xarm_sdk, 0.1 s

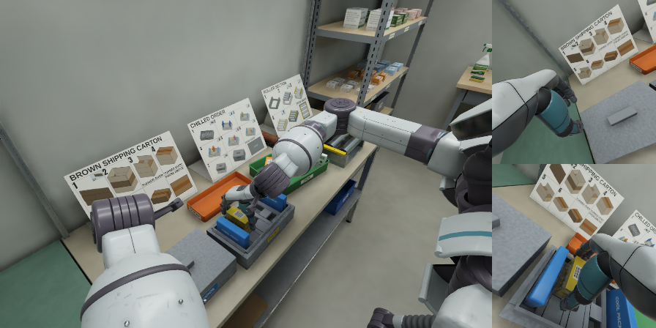R 673 133 959, -1 -3 -100, 100 -2 -1, 105, tips 21 -4 153, 30 122 155, 5 121 155. L 709 499 1125, 0 0 -100, -100 5 0, 48, tips 21 -24 153, 30 -92 155, 6 -92 155. Base. Camera 271 635 1671, 48 -65 -59, -80 -60 1
right.set_servo_cartesian([672.6, 132.6, 959.1, -179.5, 1.7, 88.8])
right.set_gripper_position(750)
right.move_thumb(21.4, -3.7, 153.1)
right.move_index(30.2, 122.3, 154.6)
right.move_middle(5.2, 120.9, 154.6)
left.set_servo_cartesian([708.6, 498.6, 1124.8, 179.8, 0.1, -93.1])
left.set_gripper_position(340)
left.move_thumb(21.4, -24.1, 153.5)
left.move_index(29.5, -92.0, 154.7)
left.move_middle(6.1, -92.3, 154.6)
base.move(0.0, 0.0, 0.0)

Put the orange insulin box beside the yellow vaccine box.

right.set_servo_cartesian([675.6, 125.5, 995.3, -179.5, 1.6, 87.0])
right.set_gripper_position(737)
right.move_thumb(21.4, -2.7, 153.1)
right.move_index(30.2, 121.8, 154.6)
right.move_middle(5.2, 121.2, 154.6)
left.set_servo_cartesian([708.4, 498.6, 1125.1, 179.8, 0.1, -93.0])
left.set_gripper_position(344)
left.move_thumb(21.4, -24.0, 153.4)
left.move_index(29.5, -92.2, 154.7)
left.move_middle(5.7, -92.3, 154.4)
base.move(0.1, 0.2, 0.0)
